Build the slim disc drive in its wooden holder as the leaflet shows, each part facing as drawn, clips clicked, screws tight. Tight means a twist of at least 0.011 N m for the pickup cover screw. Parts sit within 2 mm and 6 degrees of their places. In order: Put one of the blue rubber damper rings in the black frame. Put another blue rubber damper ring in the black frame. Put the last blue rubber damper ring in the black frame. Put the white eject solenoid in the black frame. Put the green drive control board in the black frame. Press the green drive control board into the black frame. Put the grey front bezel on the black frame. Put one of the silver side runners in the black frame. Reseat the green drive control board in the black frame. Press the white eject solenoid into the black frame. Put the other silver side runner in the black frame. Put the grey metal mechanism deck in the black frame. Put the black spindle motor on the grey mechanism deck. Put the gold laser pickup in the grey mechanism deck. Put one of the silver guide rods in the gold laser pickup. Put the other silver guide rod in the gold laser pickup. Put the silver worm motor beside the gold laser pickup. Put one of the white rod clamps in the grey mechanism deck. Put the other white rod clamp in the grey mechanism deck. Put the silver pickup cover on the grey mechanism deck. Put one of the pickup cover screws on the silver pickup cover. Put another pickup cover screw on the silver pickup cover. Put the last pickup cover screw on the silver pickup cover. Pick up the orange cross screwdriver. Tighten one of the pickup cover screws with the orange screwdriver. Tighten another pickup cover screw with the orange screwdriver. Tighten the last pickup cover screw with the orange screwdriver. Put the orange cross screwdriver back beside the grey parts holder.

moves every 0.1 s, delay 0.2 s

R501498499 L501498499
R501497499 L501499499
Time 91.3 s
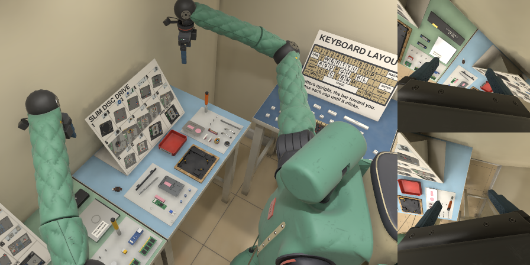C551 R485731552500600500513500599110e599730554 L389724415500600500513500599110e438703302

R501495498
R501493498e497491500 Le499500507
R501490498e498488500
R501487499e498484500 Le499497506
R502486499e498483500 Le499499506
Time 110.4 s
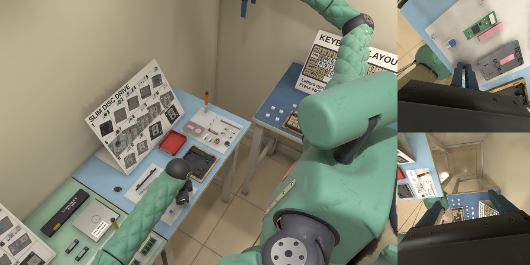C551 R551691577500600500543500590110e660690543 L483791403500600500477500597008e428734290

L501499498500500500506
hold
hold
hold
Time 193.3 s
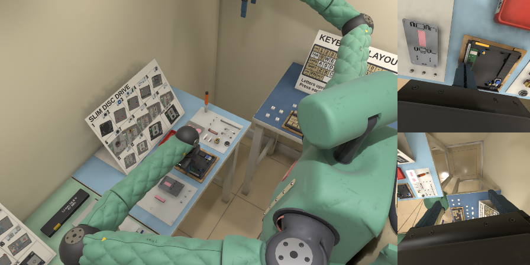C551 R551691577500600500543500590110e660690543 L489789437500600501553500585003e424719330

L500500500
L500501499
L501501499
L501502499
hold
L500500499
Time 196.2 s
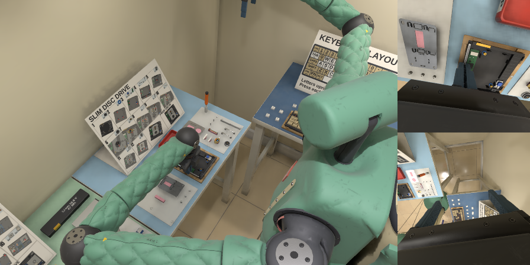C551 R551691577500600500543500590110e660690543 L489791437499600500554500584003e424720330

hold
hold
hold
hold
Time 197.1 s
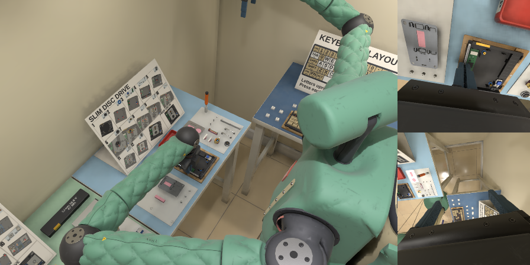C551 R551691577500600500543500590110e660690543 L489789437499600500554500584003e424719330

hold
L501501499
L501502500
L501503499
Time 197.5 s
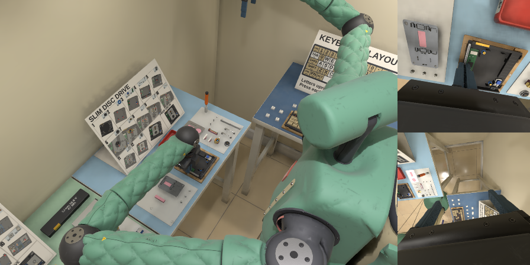C551 R551691577500600500543500590110e660690543 L489789437500600500554500584003e424719330

L501502499
hold
hold
hold
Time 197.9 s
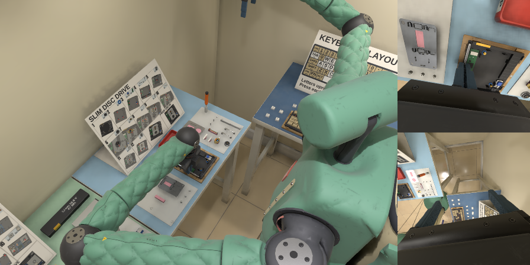C551 R551691577500600500543500590110e660690543 L489790437499600500554500584003e424720330

L500500498
L500501498
L500502499
L500502499
L500503499
L500504499
hold
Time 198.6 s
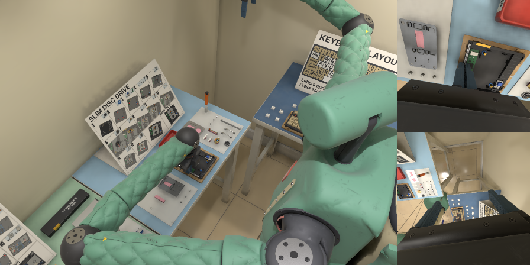C551 R551691577500600500543500590110e660690543 L489791437500600500554500584003e424720330

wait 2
L500502499
L500500499
L500498499
L501497499
L501496499
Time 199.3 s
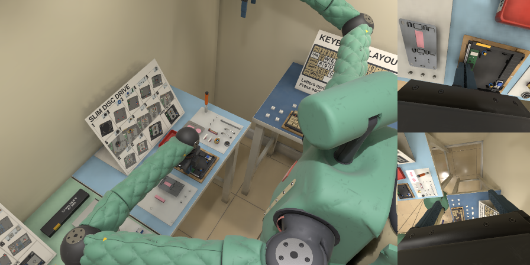C551 R551691577500600500543500590110e660690543 L489791437500600500554500584003e424720330

hold
hold
hold
hold
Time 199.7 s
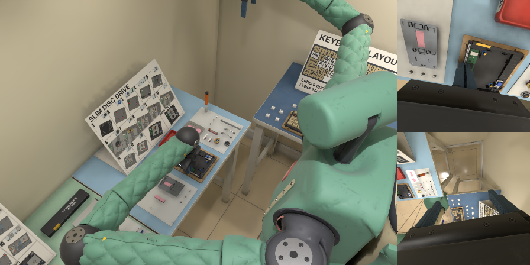C551 R551691577500600500543500590110e660690543 L489790437499600500554500584003e424719330

L500500499
L500500499500500500515
L500500499500500500509
L500499499
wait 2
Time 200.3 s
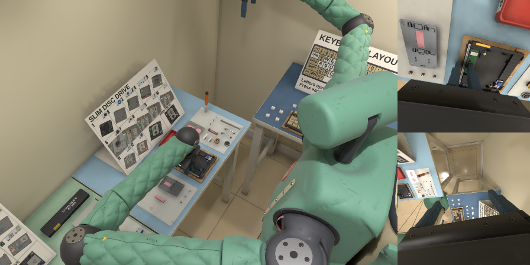C551 R551691577500600500543500590110e660690543 L489791437499600500554500584012e424719330

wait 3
L501497499
L501495499
L501493499500499500500
L500492499500497500500
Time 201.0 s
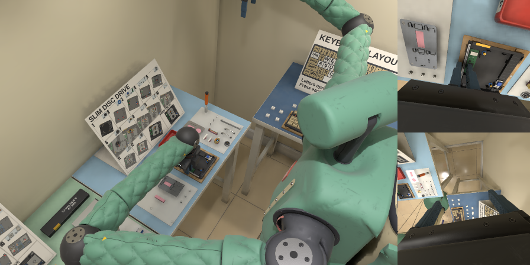C551 R551691577500600500543500590110e660690543 L489790437499600500554500584012e424719330

L499492500500492500500
L498494501501488500500
L498496502501484500500
L498498502500482500500
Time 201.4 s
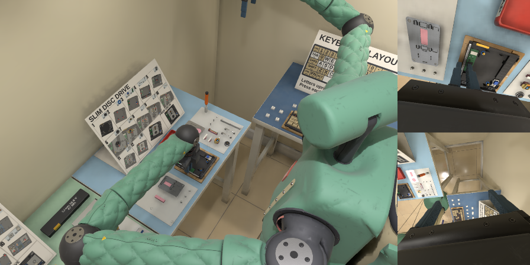C551 R551691577500600500543500590110e660690543 L488787438500600500545500589012e424719330

L498499502500481500500
L498499502500480500500
L498499502500480500500
L499499502500480500500
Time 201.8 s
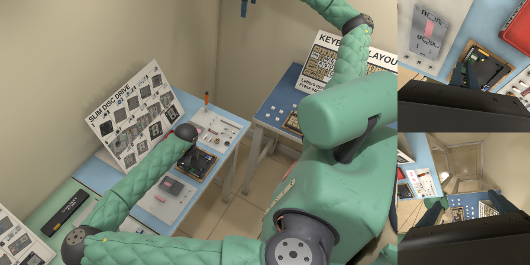C551 R551691577500600500543500590110e660690543 L487787439500600500519500598012e424721330

L499499502500480500500
L499499502500480500500
L498499503501480500500
L498499502501480500500
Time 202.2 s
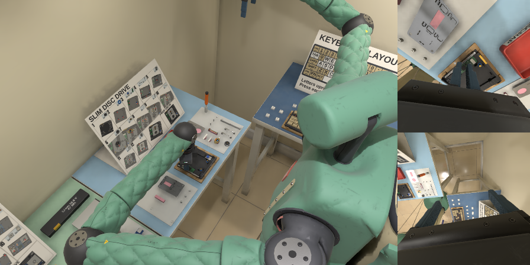C551 R551691577500600500543500590110e660690543 L487787440500600500490500599012e425725331

L498499501500480500500
L498499502500480500500
L498499503500480500500
L498499502500480500500
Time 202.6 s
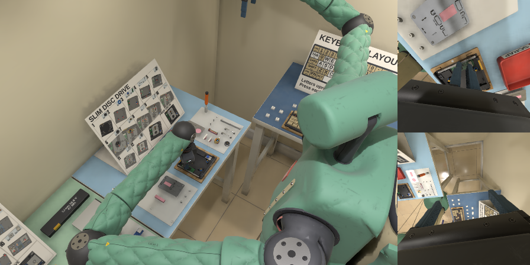C551 R551691577500600500543500590110e660690543 L486787442500600500461500592012e426728330

L498499502500480500500
L498499502500480501500
L498498503500481501500
L498498503500481500500
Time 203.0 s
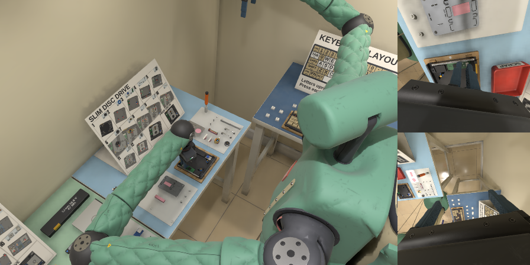C551 R551691577500600500543500590110e660690543 L485788443500600500436500577012e427731331

L498500502500483500500
L499502501501485500500
L500503500501489500500
L500503500500494500500
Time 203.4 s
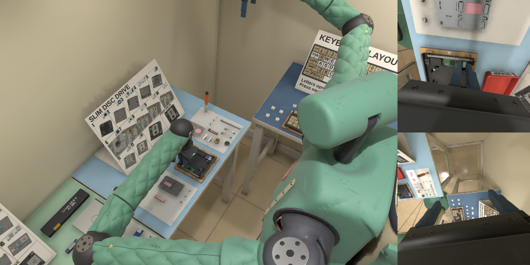C551 R551691577500600500543500590110e660690543 L484788445500600500419500559012e428734331

L500502500500497500500
L501501499
hold
hold
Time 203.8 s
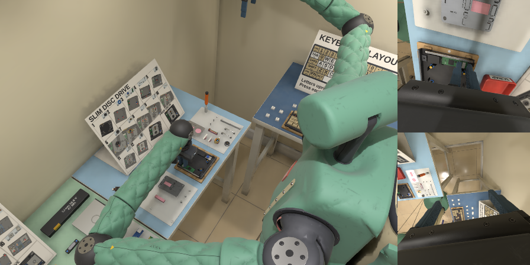C551 R551691577500600500543500590110e660690543 L484789445500600500415500553012e429735331

L500499499
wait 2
L500499499
L500500499
L500502499
L500503499
hold
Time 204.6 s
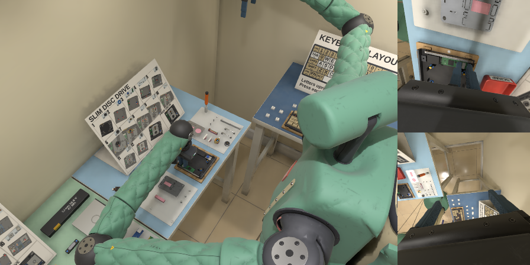C551 R551691577500600500543500590110e660690543 L484790445500600500415500553012e429736331

hold
hold
L501499499500500500497
hold
hold
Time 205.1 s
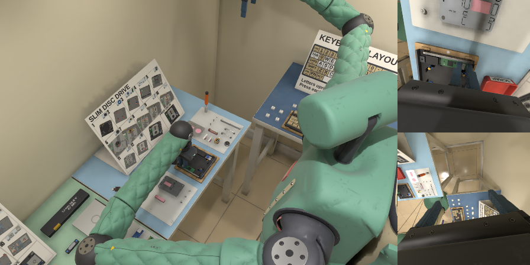C551 R551691577500600500543500590110e660690543 L483791445500600500415500553012e429736331

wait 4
L500499499500500500503
L500499499500500500503
L500499499500500500497
L501499499500500500497
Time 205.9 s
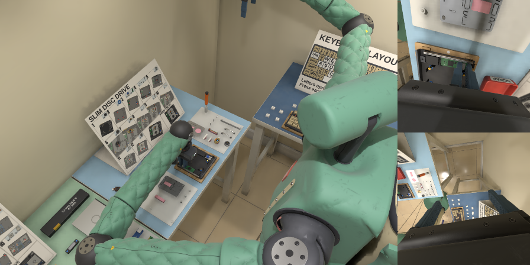C551 R551691577500600500543500590110e660690543 L484791445500600500415500553011e429736331

hold
L500500499501500501497
hold
hold
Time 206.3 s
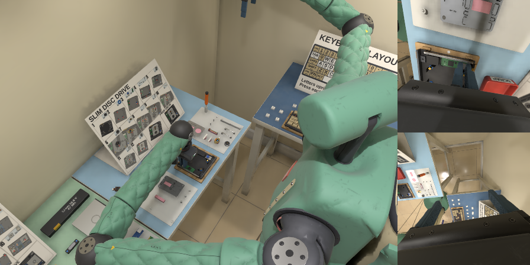C551 R551691577500600500543500590110e660690543 L484791445500600500415500553006e429736331

L500499499500500500507
hold
hold
L500498499500500500500
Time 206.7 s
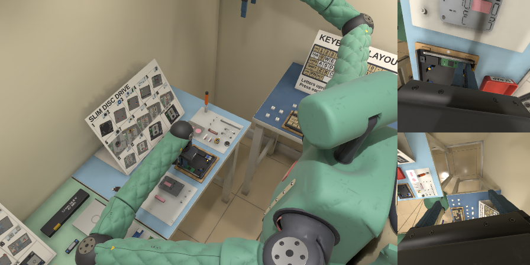C551 R551691577500600500543500590110e660690543 L484791445500600500415500553006e429736331

L500497499
hold
L501497499
hold
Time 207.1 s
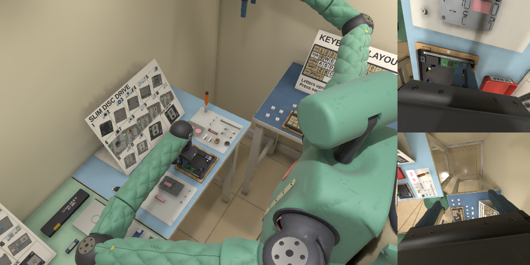C551 R551691577500600500543500590110e660690543 L484791445500600500415500553006e429736331

hold
hold
L500497499
hold
L500496499
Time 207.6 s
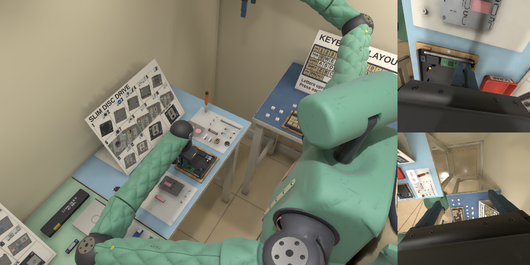C551 R551691577500600500543500590110e660690543 L484790445500600500415500553006e429735331

hold
hold
hold
L500501498
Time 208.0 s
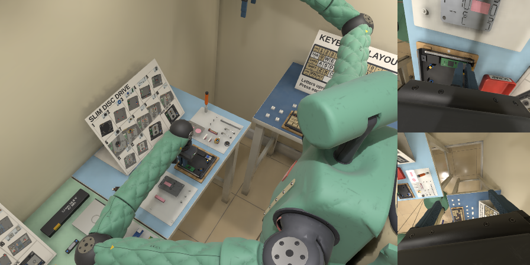C551 R551691577500600500543500590110e660690543 L484789445500600500415500553006e429735331

L500502498
L500502499
hold
L500501499
hold
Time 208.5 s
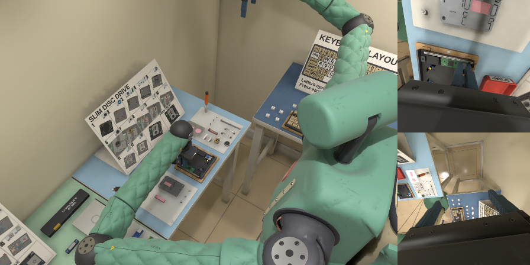C551 R551691577500600500543500590110e660690543 L483790445500600500415500553006e429736331

L500500499
hold
hold
hold
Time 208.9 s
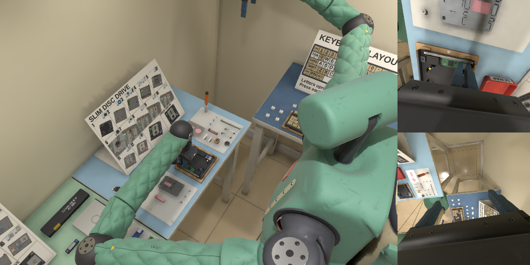C551 R551691577500600500543500590110e660690543 L484791445500600500416500553006e429736331

L501499500
hold
L500499500500500500514
L500499499500500500505
